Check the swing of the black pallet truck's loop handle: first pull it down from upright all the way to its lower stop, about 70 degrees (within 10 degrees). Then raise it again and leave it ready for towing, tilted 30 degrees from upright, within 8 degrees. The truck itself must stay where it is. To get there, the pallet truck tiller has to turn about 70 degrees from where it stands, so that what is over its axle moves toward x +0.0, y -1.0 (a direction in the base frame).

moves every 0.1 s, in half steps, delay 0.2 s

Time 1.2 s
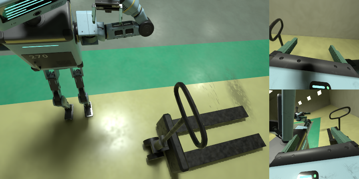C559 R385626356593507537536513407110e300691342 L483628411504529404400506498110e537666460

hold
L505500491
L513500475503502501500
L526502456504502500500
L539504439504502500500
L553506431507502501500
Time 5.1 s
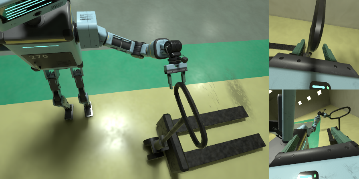C559 R385626356593507537536513407110e300691342 L581682361523556421403511480048e533704446

L501502497
hold
L500500500500500500460
L500500500500500500460
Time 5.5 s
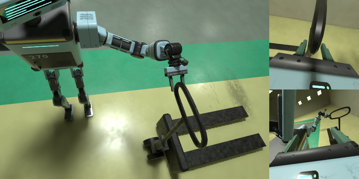C559 R385626356593507537536513407110e300691342 L582683359523556421403511480048e532704446

L500500500500500500460
L500500500500500500471
hold
hold
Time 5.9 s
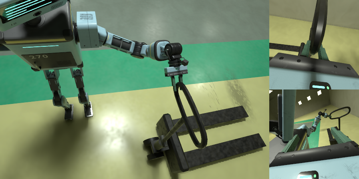C559 R385626356593507537536513407110e300691342 L582683359523556421403511480026e532704446

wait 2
L481502495499506498500
L461504491500512496500e490520493
L436508484499520494500
L416512478499528494500
L401518474499532494500
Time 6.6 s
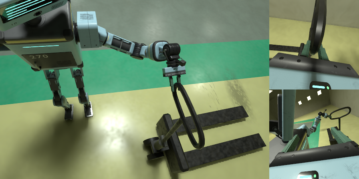C559 R385626357593507537536513407110e300691342 L576684358520555419402514486026e531707445

L388522469498536495500
L385528467498534495500
L385530467496534495500e474542492
L386534469497532497500e474542490
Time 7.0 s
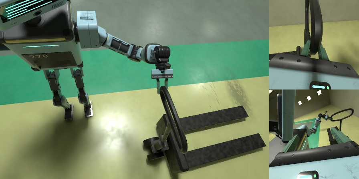C559 R385626357593507537536513407110e300691342 L555688353506554416403522507027e527714445

L387538471499532498500e475538493
L388542473499530498500e476536495
L390546474499528498500e474536496
L393550475500526500500e472534495
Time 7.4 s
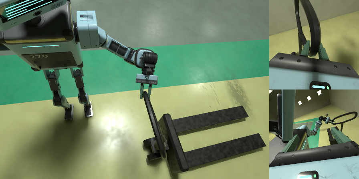C559 R385626357593507537536513407110e300691342 L532695347492552415408528526028e522723444

L397552475500524500500e470532496
L398556477500524500500e470532496
L403558477500522500500e470534496
L403562479500522500500e470532496
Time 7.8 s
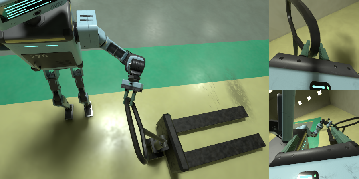C559 R385626357593507537536513407110e300691342 L510705342480552417415533541029e516730444

L408564479502520499500e467532495
L411568480502518499500
L412570480502516499500
L415574481501516497500
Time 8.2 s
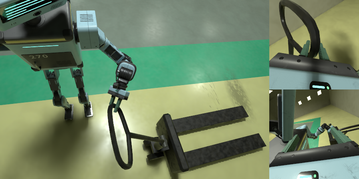C559 R385626357593507537536513407110e300691342 L490718338470552420422535552029e508737443

L418576482501516497500
L421578484503514497500
L424580486503514497500
L426582487503512497500e454526499
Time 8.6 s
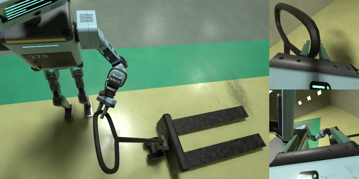C559 R385626357593507537536513407110e300691342 L472734333464552423428538559030e500743442

L429584488502512495500e451526498
L432588489502512495500
L434590490502510495500
L437592491504510494500
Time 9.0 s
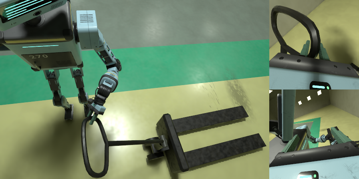C559 R385626356593507537536513407110e300691342 L457751330461554426435540564030e490748442

L441594491504510494500
L444594492501508493500
L447596493502508490500
L449598494503508492500
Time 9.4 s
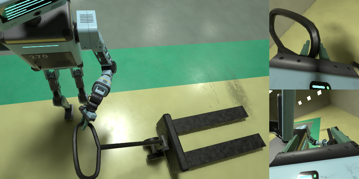C559 R385626357593507537536513407110e300691342 L444771327460557428440543568030e481752440

L454598494503508492500
L456600495502506490500
L462600497502506490500
L466594497502506490500
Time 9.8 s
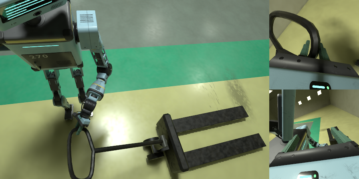C559 R385626357593507537535513407110e300691342 L433792324462561430446547570031e473754437

L471584499502504490500
L478572501501504493500
L482562504501504493500
L486548504502504495500
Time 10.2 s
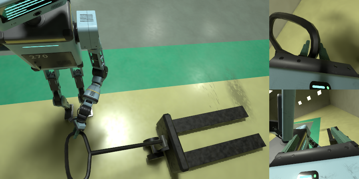C559 R385626356593507537535513407110e300691342 L427810322465564431451550571031e466754431

L492538506
L494526507501502497500
L496520506
L499512507502502499500
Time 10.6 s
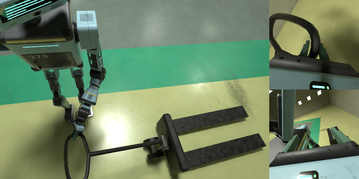C559 R385626356593507537536513407110e300691342 L425818322466565432453551572031e463754428

hold
hold
L499508507502502499500
L499512507
L497514508
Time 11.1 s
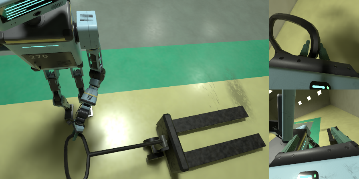C559 R385626356593507537536513407110e300691342 L424819322467565432453551572031e463754428

L499514507502502499500
L499516507
L499516507502502499500
L499516507
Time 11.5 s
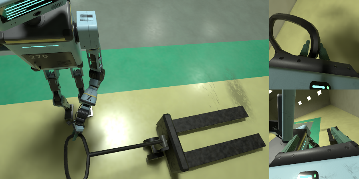C559 R385626356593507537536513407110e300691342 L424821322467565432454551572031e462754426

L499514507502502499500
L499514507
L499516507501502497500
L499516507
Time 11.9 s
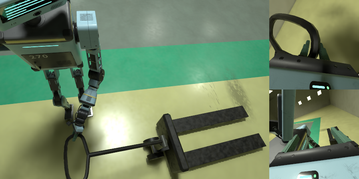C559 R385626356593507537536513407110e300691342 L423823321467566432454552572031e461754425

L499516507
L499518507504502498500
L500500500500500500500
hold
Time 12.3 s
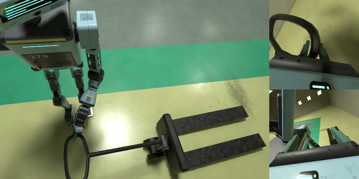C559 R385626357593507537536513407110e300691342 L423824321468566432455553572031e461754425

hold
hold
hold
hold
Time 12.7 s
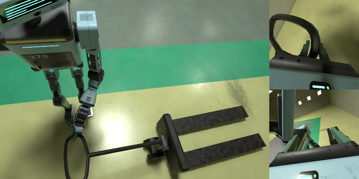C559 R385626357593507537536513407110e300691342 L423824321468566432455553572031e461754425

L503488501501500502500
L507470501500500504500
L512448503501498506500
L517432504501498508500
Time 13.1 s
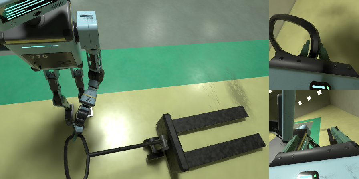C559 R385626356593507537536513407110e300691342 L424822321467565432454552572031e462754427

L522418506500498511500
L527410508499498512500
L532406508499496512500
L536406508500496511500
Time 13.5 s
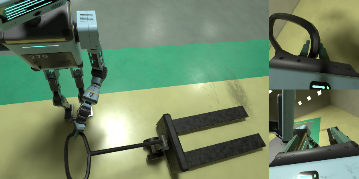C559 R385626356593507537536513407110e300691342 L428805323463563431450549571031e469754434

L539406509500494511500
L543406509500494511500
L546408510500494509500
L550408509500492509500
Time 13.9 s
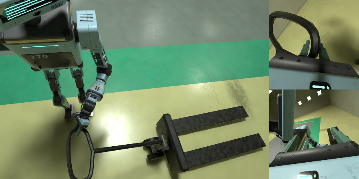C559 R385626356593507537536513407110e300691342 L437785325460559430445545570031e478753439

L552410510500492509500
L557410510500492509500e534488507
L561412510500490509500
L564414511501490506500
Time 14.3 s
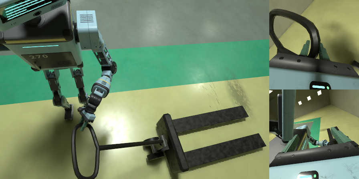C559 R385626356593507537536513407110e300691342 L447765328459556428439542568030e486750441

L568414511501488506500
L571416512501488506500
L575418513499486507500
L575422513500486504500
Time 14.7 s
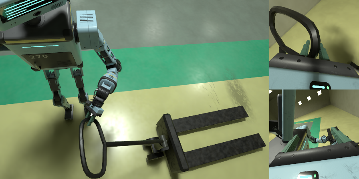C559 R385626356593507537536513407110e300691342 L462744331460554426433538564030e496745441

L580424513500484504500e535476500
L583426514501484506500e533476501
L578436514501486506500
L568446511502486504500
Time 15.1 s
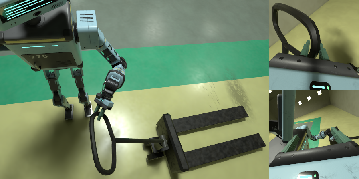C559 R385626356593507537536513407110e300691342 L476730334464553423428536559030e504740442

L556460508501488502500
L546468506501490502500
L534480503501492502500
L524488500
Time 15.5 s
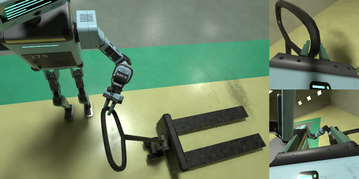C559 R385626357593507537536513407110e299691342 L488720337468552421423534554030e510735443

L513494499
L508498499503496501500
hold
hold
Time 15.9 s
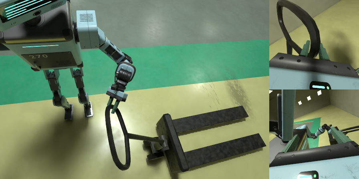C559 R385626357593507537536513407110e300691342 L492717338469552420422533552029e511734443

L505502498500496500515
hold
hold
L500498500
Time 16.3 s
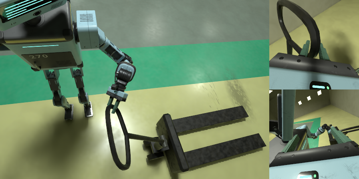C559 R385626356593507537536513407110e300691342 L492717338470552420421534551044e511734443

L501496502500500500528
L507488516
L515478535
L526462559e509490535
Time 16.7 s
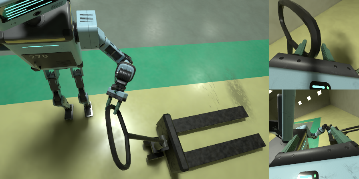C559 R385626356593507537536513407110e300691342 L493717338470552420421533551066e511734444

L534450577e510488543
L538452577501500502500e508486542
L537462565
L532472547
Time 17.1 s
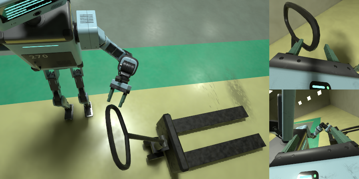C559 R385626356593507537536513407110e300691342 L499708352471552420421534551072e513732453

L524482531
L514490516
hold
hold
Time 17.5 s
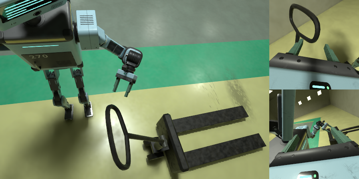C559 R385626356593507537536513407110e300691342 L505703361470552420421533551072e514730457

L500500500
hold
hold
hold
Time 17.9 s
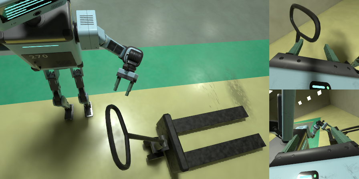C559 R385626356593507537536513407110e300691342 L505703361470552420421533551072e514730457

hold
hold
hold
hold
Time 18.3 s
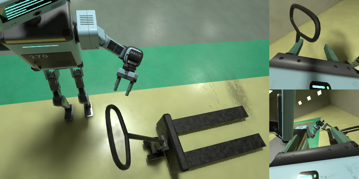C559 R385626356593507537536513407110e300691342 L505703361470552420421533551072e514730457

done
